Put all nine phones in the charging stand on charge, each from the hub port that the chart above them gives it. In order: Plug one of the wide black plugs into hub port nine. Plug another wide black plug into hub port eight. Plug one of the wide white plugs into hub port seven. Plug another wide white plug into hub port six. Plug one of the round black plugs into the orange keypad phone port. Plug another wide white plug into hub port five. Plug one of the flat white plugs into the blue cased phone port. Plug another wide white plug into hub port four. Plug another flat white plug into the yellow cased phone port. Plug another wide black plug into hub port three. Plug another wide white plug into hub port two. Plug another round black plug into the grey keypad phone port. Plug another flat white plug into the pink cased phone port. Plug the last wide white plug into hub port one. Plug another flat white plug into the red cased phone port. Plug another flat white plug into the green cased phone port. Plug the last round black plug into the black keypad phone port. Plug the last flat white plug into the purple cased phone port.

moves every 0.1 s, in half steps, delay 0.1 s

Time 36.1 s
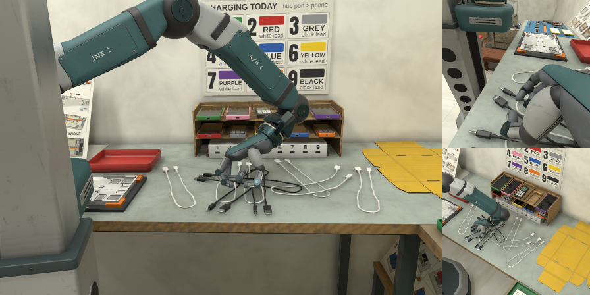C516 R507579441488580441403502523011t518529606i517565608m507543574e478485436

R500500500
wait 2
R499502499
R487516490
R475530482499502501500
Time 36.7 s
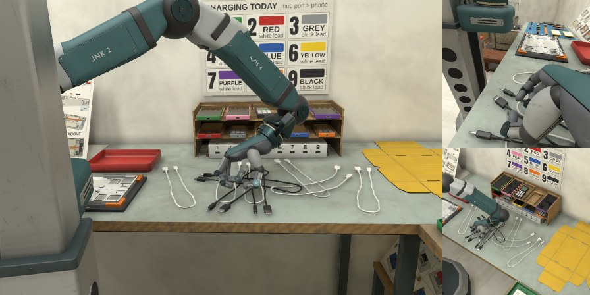C516 R507579440487580442402500522011t518529606i517565608m507543574e478485436

R474534481
R480534484499502501500
R485524483500502500500
R487510479500504500500
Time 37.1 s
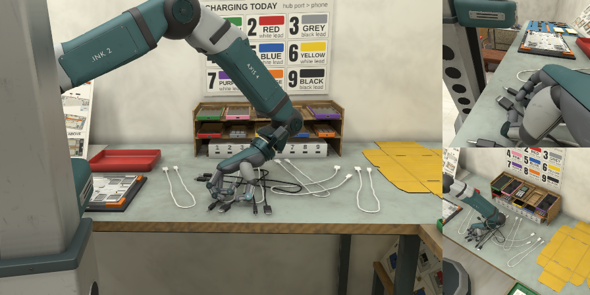C516 R502586437486580441403500523011t518529606i517565608m507543574e479486436

R488508478500504500500
R487510482500504500500
R490510490
hold
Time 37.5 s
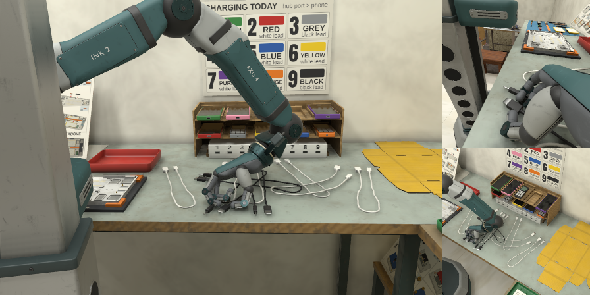C516 R500587433484580442403499525010t518529606i518564606m507543574e479485433

Ri499502502
Ri499503503
hold
hold
R496504504i499503503
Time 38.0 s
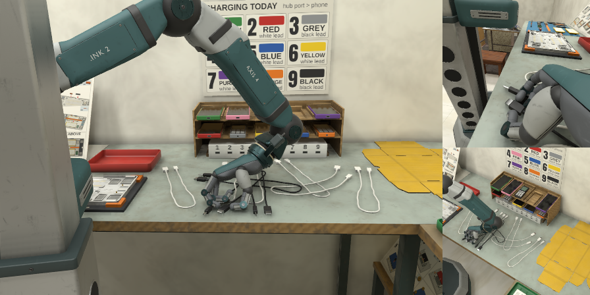C516 R499587431483580442404499526010t518529606i518564607m507543574e479485433

R496500504
R500500503
R507500504500502497500
R511502502
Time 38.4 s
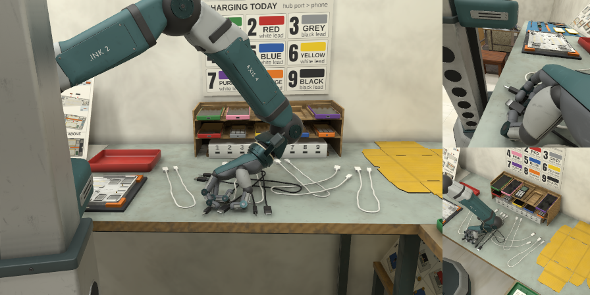C516 R499587431483580442404499526011t518529606i517565609m507543574e479484432

R511504502
R506506503i500500499
R501508501i500499498
hold
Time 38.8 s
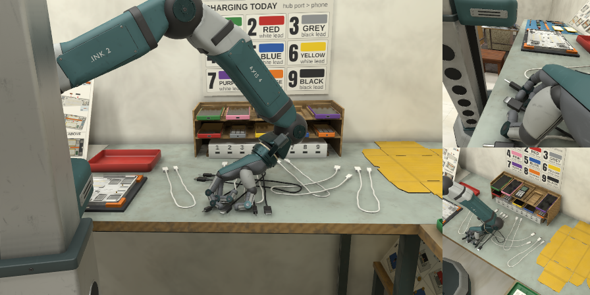C516 R502588432483580442404499527012t518529606i517567609m507543574e480486432

R499504501
hold
Ri500500501
hold
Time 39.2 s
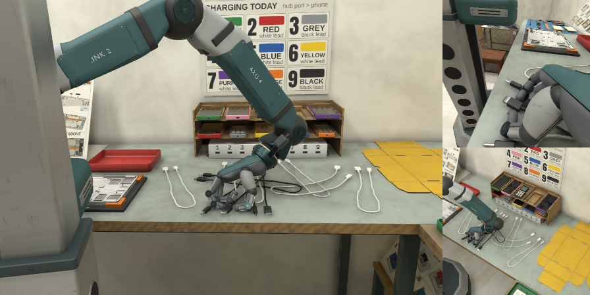C516 R502588431483580443404500527011t518528606i517565607m507543574e480486432

hold
Rt500503500i500497500
Rt500505500i500495500
hold
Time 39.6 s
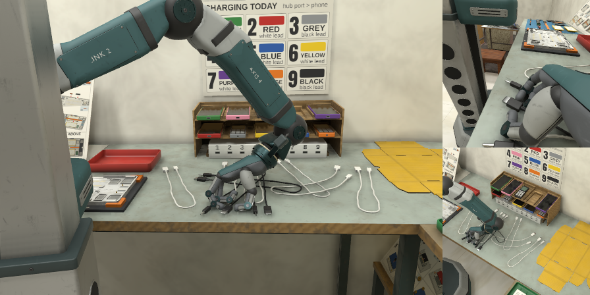C516 R502588432483580442404500527010t518529606i518565608m507543574e480486432

Ri501495500
R499500499t499499500i500499500
R499498499t500507496i501491496m500500498
R499496499t502515492i503485491m500500497
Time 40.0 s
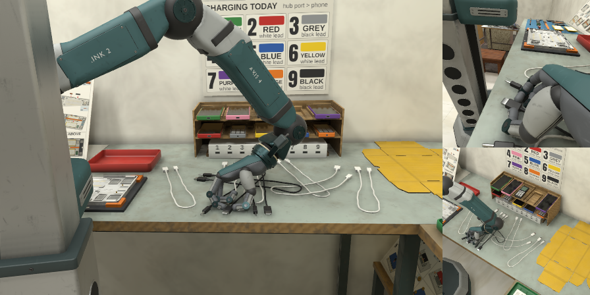C516 R501588431483580443404500527005t518532606i518561608m507543574e480486432

R500492500t502514493i503486492m500500497
R500488503t501509496i502490495m500500497
R500482506m500500497
R500476506m500500497
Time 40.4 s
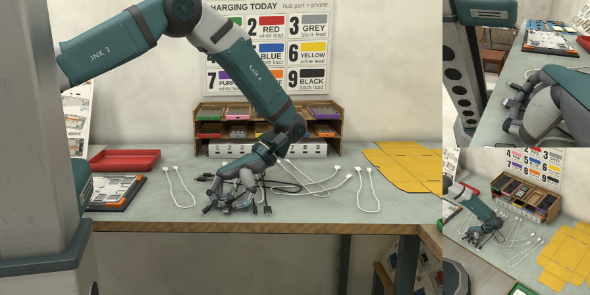C516 R501587431483580443404500527004t518533606i519560608m507543571e480485432

R500478506499498501500m500500497
R500482508
R502488507i502491495m500500497
hold
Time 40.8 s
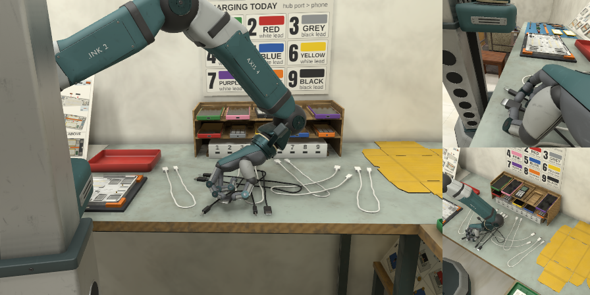C516 R501582433484580442403499526004t518533606i518560608m507543567e478483433

hold
Rm500501498
hold
hold
R500496503497502494500
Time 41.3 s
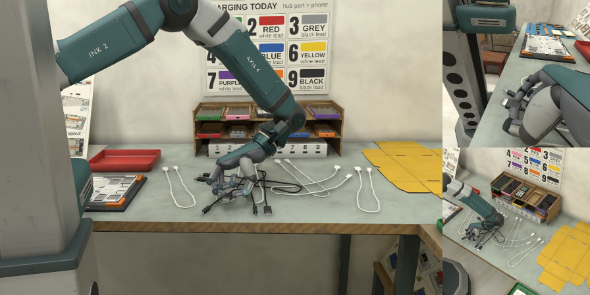C516 R502581433484580442403499526004t518533606i519560608m507544564e478482433

R500492508494506489500
R500486511491510483500
R502482516489514479500
R503482517489516476500
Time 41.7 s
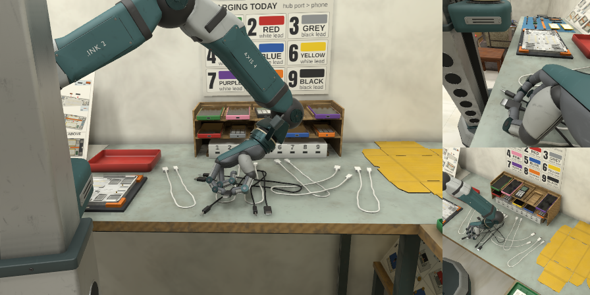C516 R502580435487578439405508530004t518533606i519560608m507544563e476480433

R503482517489518476500
R505484515491518478500
R505484515491518478500
R506484517492520476500
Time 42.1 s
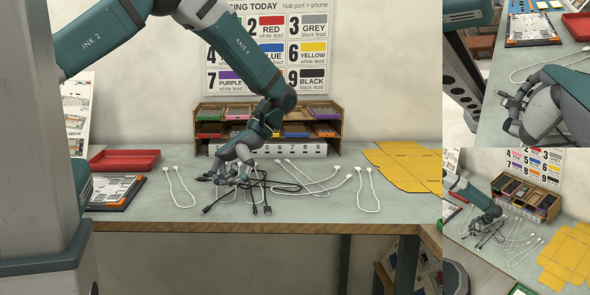C516 R503576438492575434413527540004t518533606i519560608m507544563e472475433

R508484518494520478500
R506484517494520478500
R506486517495522479500
R508486518495522479500
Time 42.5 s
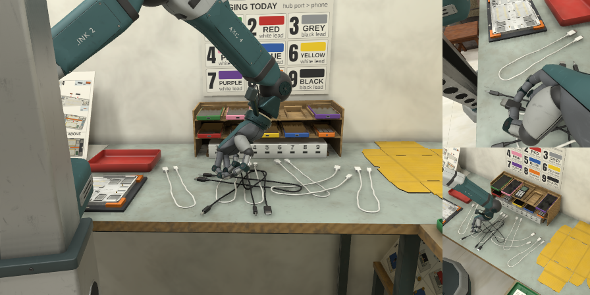C516 R504572442495571430425544550004t518533606i519560608m507544563e468470433

R509486520495522479500
R511488521495522479500
R511488521497524480500
R511490521497524480500
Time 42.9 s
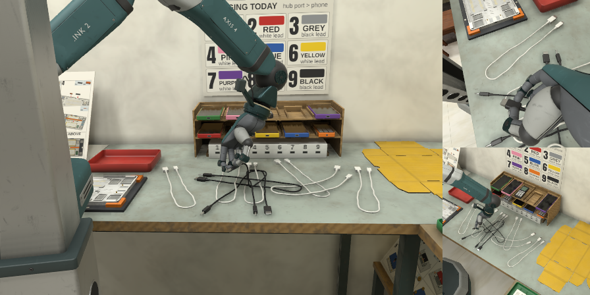C516 R506569447494569428443556559004t518533606i519560608m507544563e465467433

R509490522499524480500
R511490524499524480500
R512490522501524482500
R515492522501524482500
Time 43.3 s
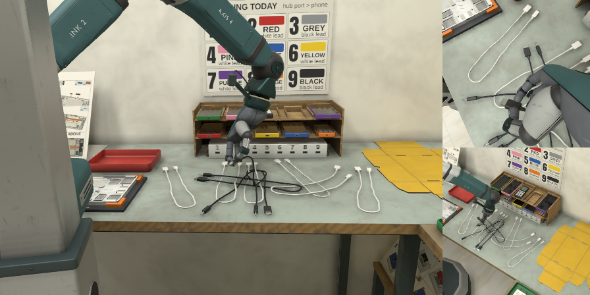C516 R508567452491569428464565567004t518533606i519560608m507544563e462465433

R515492522502526480500
R513494521504526481500
R515494519502526483500
R516494521504528484500
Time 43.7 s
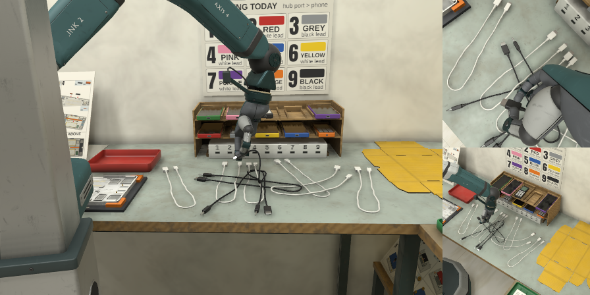C516 R511566456488571431484567572004t518533606i519560608m507544563e460463433

R518494522505528483500
R518496522505528483500
R519496521507528484500
R522496521507528484500
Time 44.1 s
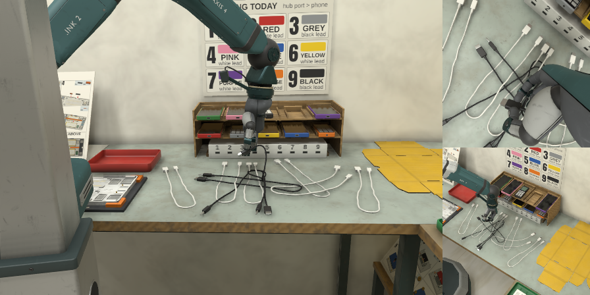C516 R514565462482576437510565575004t518533606i519560608m507544563e459462433

R522498521508530486500
R522500521509530484500
R523500519511528486500
R523500519510528487500
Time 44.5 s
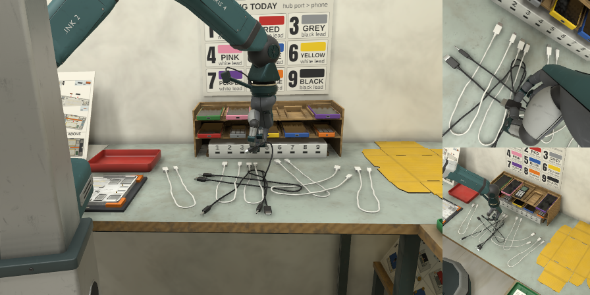C516 R519564467477581446534558574004t518533606i519560608m507544563e458461432

R526500519511530488500t502508497m500501499
R526500519512530487500
R526500519512528487500
R526502519514528488500
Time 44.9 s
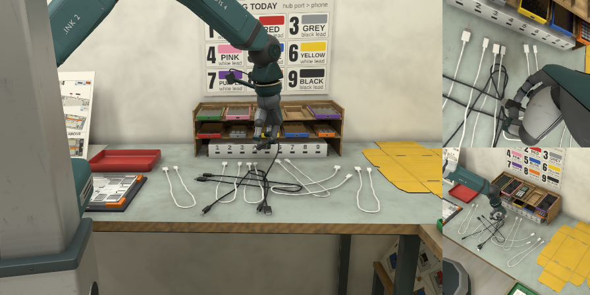C516 R524565471475586456552550569004t518533606i519560608m507545563e459461432

R526504519514530488500
R526504519515530490500
R527502518515528490500
R529502519515528490500
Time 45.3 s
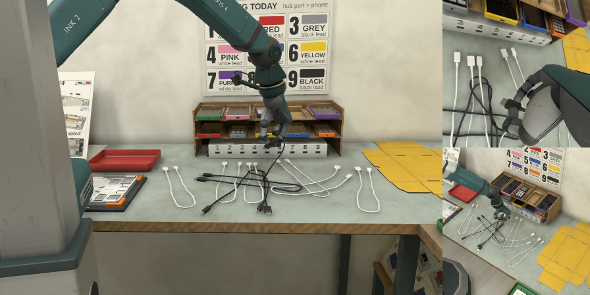C516 R530565476474593473573537558005t519533606i519560608m507545562e459462432

R528504520518528490500
R528506520518528490500
R529506519518526490500t501508496
R530506520520526491500
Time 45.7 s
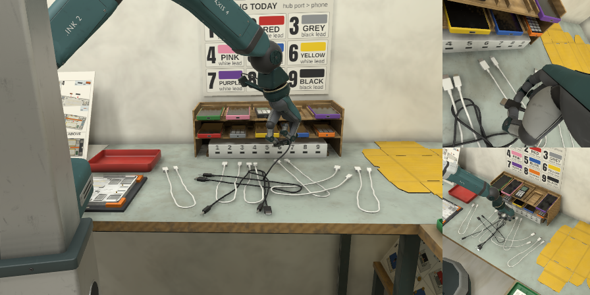C516 R536566480477596488584526547005t519533606i519560608m507545562e460462432

R532508519520526491500t501509496i501490495
R532510519520526494500
R532510519520526494500t501510495i501489494
R533510520521526492500i501490494
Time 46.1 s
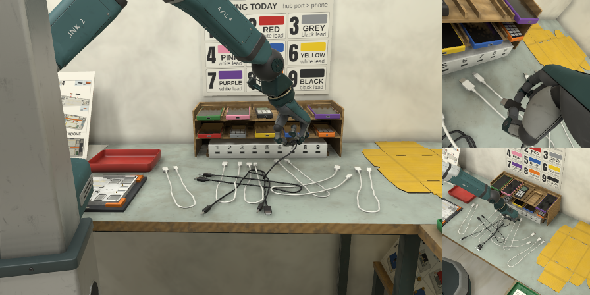C516 R544568486483598508594514530005t519533606i519560608m507545562e462465433

R533512520524524492500t501511494i502488493
R535512519524524492500t501513493i503486492
R536514517522524494500t501511494i502488493
R537516519524524495500t501513493i503486492
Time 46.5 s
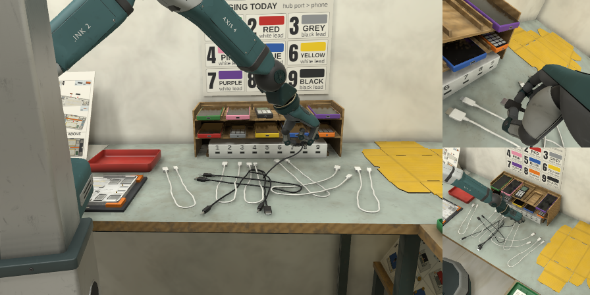C516 R551571491491596527599506513005t519533606i518560608m507545562e465468434

R539520520525522494500t501511494i502488493
R540520521525522494500t501513493i503486492
R542524523525520496500t501515492i503485491
R549532530524518495500t502517490i504483489
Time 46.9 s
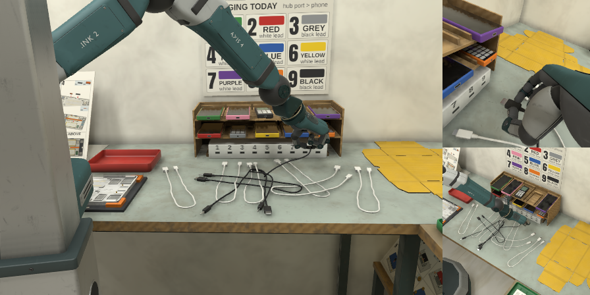C516 R560574496500590544600501497005t519533606i518560608m507545562e470474436

R551540537521514495500t502519489i504481488
R537538540514508497500
R517530535507502498500
R506516520
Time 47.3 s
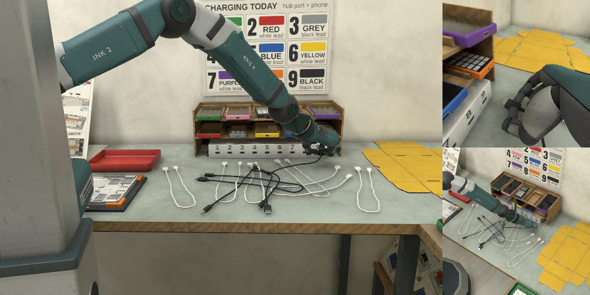C516 R570582504507582557599500486005t519533606i518560608m507545562e476487441

Rt501516491i503484490
R500500500t500512494i502488493m500500499
Rt500508496i502491495
hold
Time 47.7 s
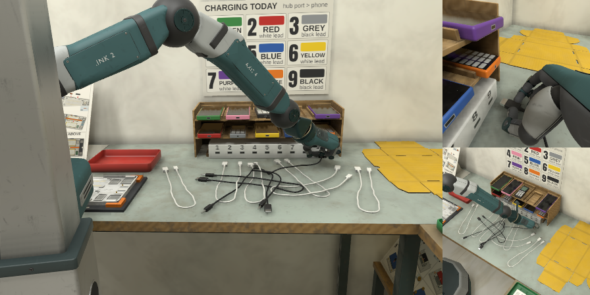C516 R571584506508581558599500487005t519533606i518560608m507545562e477489442

Ri502491495
hold
hold
hold
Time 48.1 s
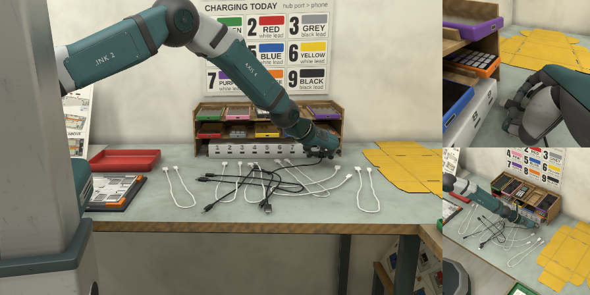C516 R571584506508581558599500487005t519533606i519560608m507545561e477489442

hold
hold
R499500507496496499500
R499500513494492497500
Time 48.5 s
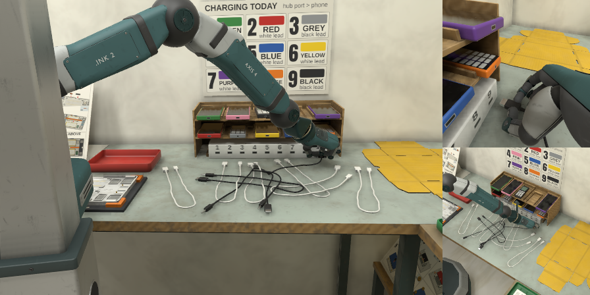C516 R571584506508581558599500487005t519533606i519560608m507545561e477489442

R499502516496492496500
R499502513497494497500
R500500508
hold
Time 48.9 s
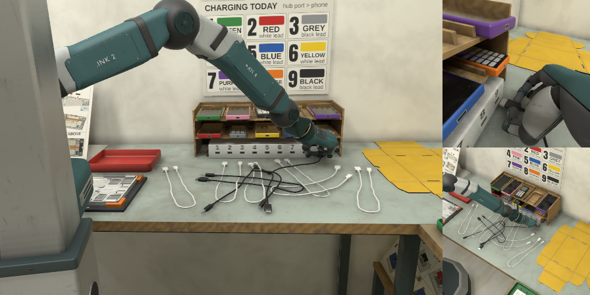C516 R571584509507583555600497492005t519533606i519560608m507545561e477491443

hold
hold
hold
hold
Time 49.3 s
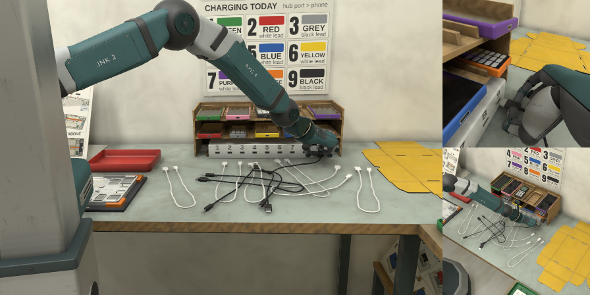C516 R571584510507583555600497492005t519533606i519560608m507545561e477491444

hold
R499498499
R497498500499500501500
R499498504
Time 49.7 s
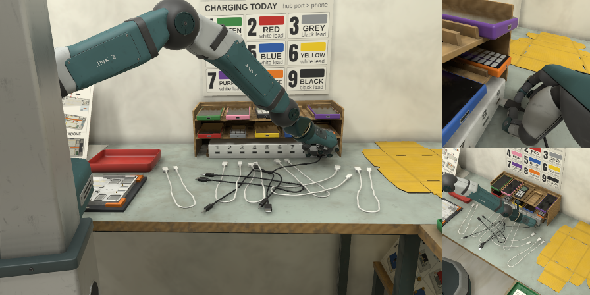C516 R571584509506583555600498492005t519533606i519560608m507545561e477491443

R500498508500498500500
R500500508
R500500508
R500500508500498500500
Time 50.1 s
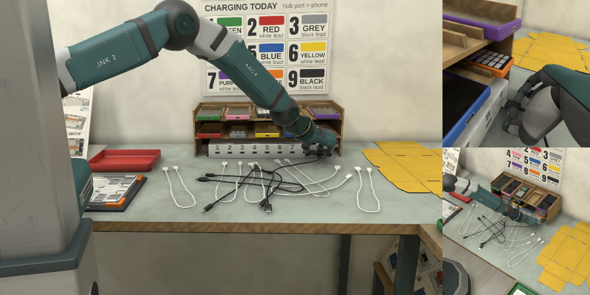C516 R571584511506584554600498493005t519533606i519560608m507545561e477491444

R502500510
R500500508t500510495i501489494m500500501
Rt501512494i502487492
Rt502514493i503485491
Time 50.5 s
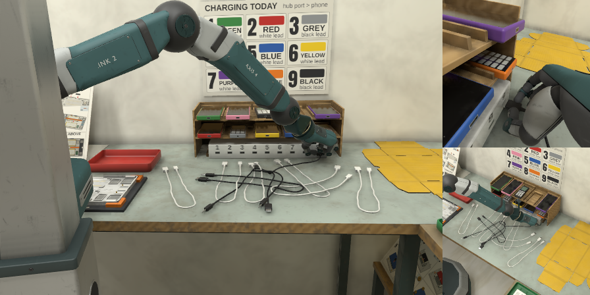C516 R571584512505584554600498493005t518533606i518560608m507545562e477492444

Rt502516491i503484489
Rt502518490i504482488
Rt502519489i504481487
R499502507t502519489
